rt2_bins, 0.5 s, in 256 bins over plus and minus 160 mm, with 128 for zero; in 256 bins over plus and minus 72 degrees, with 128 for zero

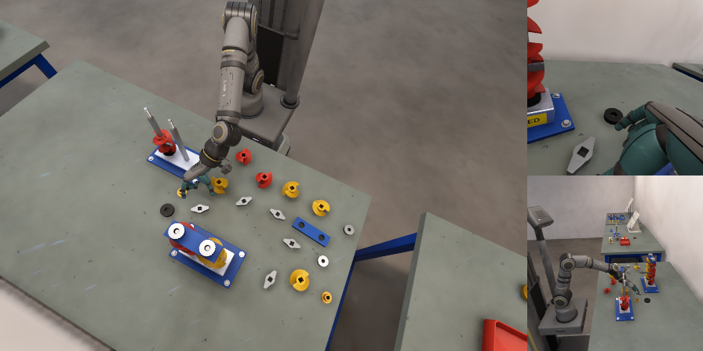R 547 84 809, 41 28 -87, 57 -82 1, 49, tips 12 -3 105, 13 81 106, 5 37 62. Base. Camera 707 327 1502, -41 -12 -90, -44 90 8

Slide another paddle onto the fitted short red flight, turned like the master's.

0 144 139 114 128 128 128 100 128 128 128 128 128 128 128 128 128 128 128 128
